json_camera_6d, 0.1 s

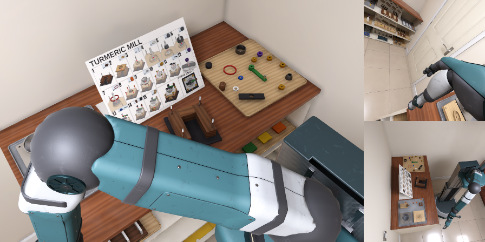R -357 373 806, -5 65 76, -99 -10 2, 81, tips 15 0 126, 21 96 127, 4 97 126. Base. Camera 1029, -1 -62 -78
{"arm": {"position": [-0.357, 0.373, 0.806], "rotation": [-0.090, 0.756, -0.649, -0.995, -0.100, 0.022], "gripper": 0.081, "thumb": [0.015, 0.000, 0.126], "index": [0.021, 0.096, 0.127], "middle": [0.004, 0.097, 0.126]}, "base": [0.000, 0.000, 0.000]}

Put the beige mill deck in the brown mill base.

{"arm": {"position": [-0.364, 0.329, 0.844], "rotation": [-0.177, 0.756, -0.630, -0.984, -0.159, 0.086], "gripper": 0.088, "thumb": [0.015, -0.005, 0.124], "index": [0.021, 0.099, 0.126], "middle": [0.004, 0.099, 0.125]}, "base": [0.000, 0.000, 0.000]}
